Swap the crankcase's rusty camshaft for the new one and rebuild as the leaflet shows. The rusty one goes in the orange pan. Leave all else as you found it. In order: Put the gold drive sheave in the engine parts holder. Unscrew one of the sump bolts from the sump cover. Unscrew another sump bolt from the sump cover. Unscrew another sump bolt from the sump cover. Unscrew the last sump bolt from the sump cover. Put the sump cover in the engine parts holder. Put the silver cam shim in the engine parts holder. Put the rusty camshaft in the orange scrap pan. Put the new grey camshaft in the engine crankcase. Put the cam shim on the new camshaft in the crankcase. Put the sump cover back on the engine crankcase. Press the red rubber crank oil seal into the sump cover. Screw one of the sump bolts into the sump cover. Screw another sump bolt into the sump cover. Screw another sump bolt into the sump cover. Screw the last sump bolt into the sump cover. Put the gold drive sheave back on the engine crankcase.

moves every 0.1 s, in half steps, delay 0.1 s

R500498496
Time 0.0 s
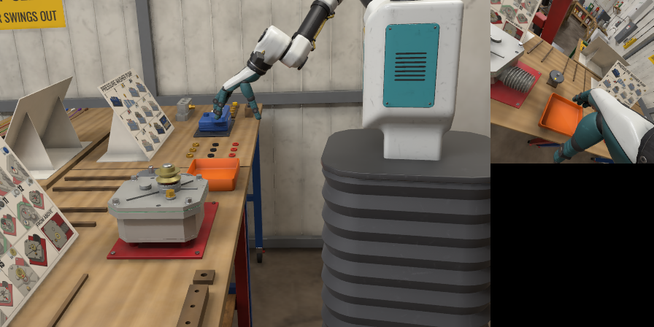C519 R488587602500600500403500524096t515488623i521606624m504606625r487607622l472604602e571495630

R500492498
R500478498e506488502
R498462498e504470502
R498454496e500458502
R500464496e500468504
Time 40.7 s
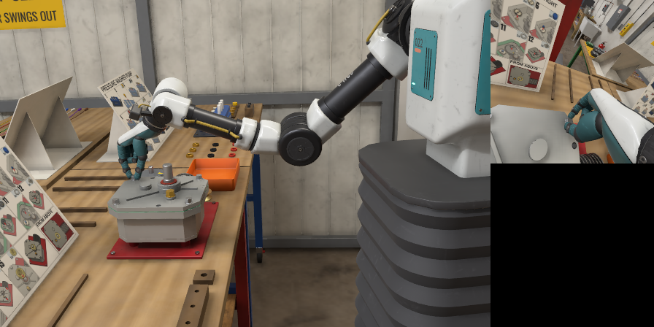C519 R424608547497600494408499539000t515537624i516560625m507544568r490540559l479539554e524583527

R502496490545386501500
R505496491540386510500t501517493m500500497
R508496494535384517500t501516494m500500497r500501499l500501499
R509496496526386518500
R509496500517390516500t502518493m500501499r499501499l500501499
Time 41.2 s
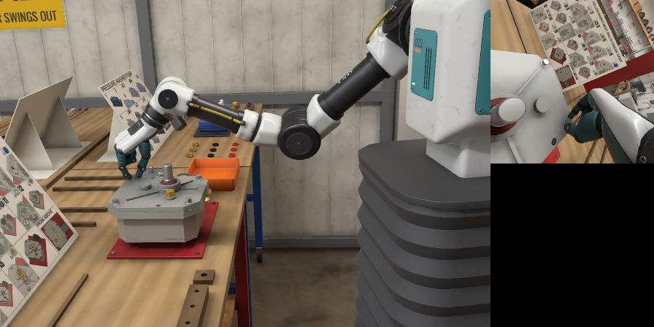C519 R425608547481595525420500440000t515537624i516559625m507544563r490541557l478541552e527581537

R507496501509402514500
R504496500503424507500
R504496498500450504500t501516494r500502499
R503496496498476501500
hold
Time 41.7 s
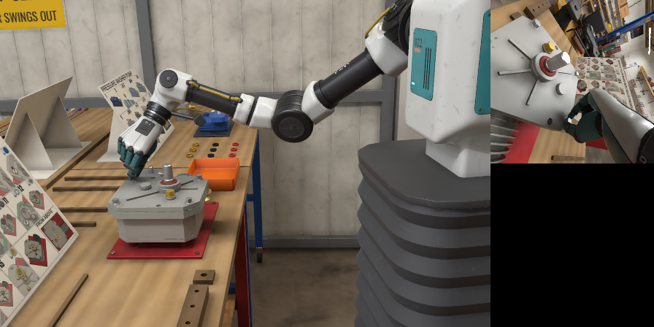C519 R425608548461591513470500405001t517537624i516559625m507545563r490542556l478541551e523574543

hold
R502496495500500500500t500514495i502489496
Rt500506498i501495499
R502496495500508500500t500499500i500501500
R502496495499522498500t500498500i499503500
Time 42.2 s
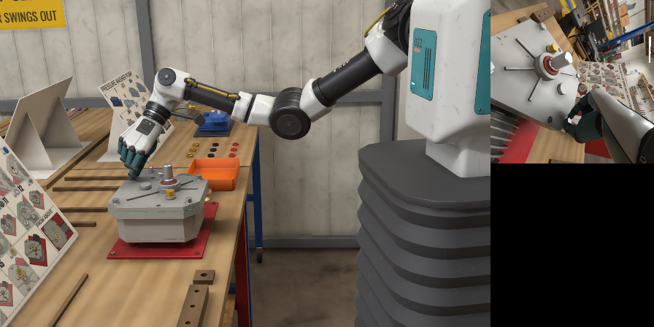C519 R425608548460591511474500403001t517536624i516559625m507545563r490543556l478542551e522573544

R501496493499550494500t500496500i499505500
R499496494496574491500i500503500
R497496495490594489500i501500500
R496496497484608485500i500499500
R495496498476614483500t499498500i499500500m500499504r500498504l500499503
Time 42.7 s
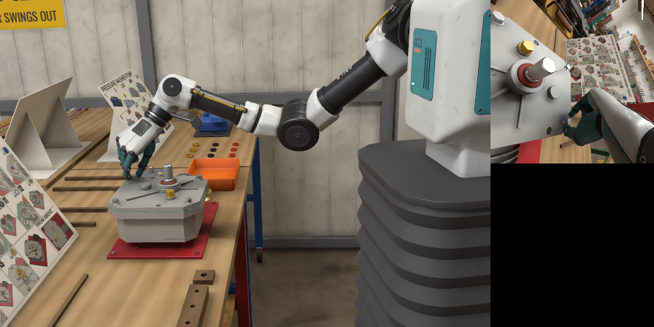C519 R424608547473594523435500424008t517531624i516563625m507545563r490543556l478542551e526580539

R494494501468616484500i499502500m500498507r500499503
R497494504461614492500t499498500m499500505r500498507l501498506
R501496506457614498500m499500502r500499504
R505496506457612507500t499499500m500500502r500500504l500500503
R507496506459608513500m500501503r500500502l500500502
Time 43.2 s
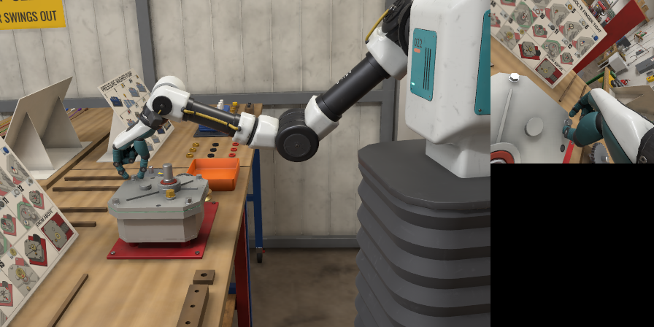C519 R424608547500600505400499510010t516529624i515565625m506544568r490541562l479539557e524582529

R508498503464610522500m500501503r500500502
R509498500468612526500i500500501m500500502
R509500496476614529500m500500502r500499501l501500501
R508498494484614527500r500499501
R507500492495614522500m500500502l500500501
